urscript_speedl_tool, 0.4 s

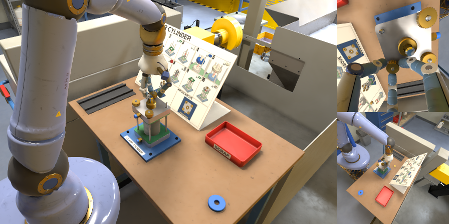R -38 481 684, 0 100 0, -100 0 8, 27, tips 0 -21 146, 19 10 145, -19 10 146. Base. Camera 646, 2 64 77, 100 -3 0

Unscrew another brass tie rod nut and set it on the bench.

speedl(in_tool([0.000, 0.000, -0.001, 0.00, 0.00, 0.04]), a=5)
rq_move(195)
set_thumb([0.000, -0.007, 0.002])
set_index([0.003, 0.002, 0.002])
set_middle([-0.003, 0.002, 0.000])
set_base([0.000, 0.000, 0.000])
